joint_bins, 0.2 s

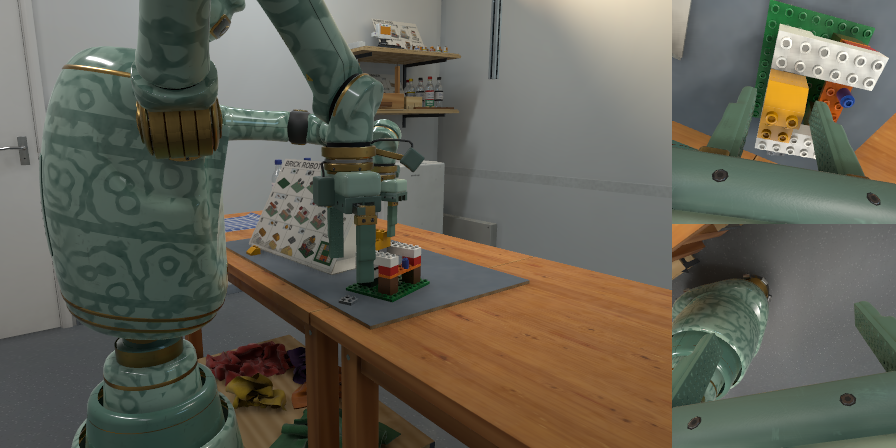R joints 14 138 -24 144 125 -50 46, 294 -373 206, 0 0 -100, 0 -100 0, 110. L joints 98 22 -94 90 -124 102 -110, 521 74 138, -1 0 -100, 55 -84 0, 45. Torso joints 256. Base. Camera 91 -982 386, 28 94 -20, 96 -29 -1

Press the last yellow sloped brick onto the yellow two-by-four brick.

129 128 127 128 128 128 128 255 135 131 129 133 131 133 127 105 128 128 128 128
